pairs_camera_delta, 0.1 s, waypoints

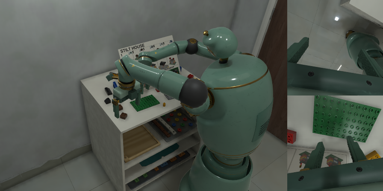R 5 -35 1440, -2 79 61, -58 49 -65, 50. L -69 56 1024, -2 79 61, 70 -43 57, 110. Base. Camera 926, 2 -79 -61

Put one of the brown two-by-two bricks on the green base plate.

R: position x=+0 y=+0 z=+0 rotation rx=+0.1 ry=+0.2 rz=+0.4 | L: position x=+1 y=+0 z=+0 rotation rx=+0.0 ry=+0.0 rz=+0.1 | base forward=+22 left=+70 turn_left=+13.4
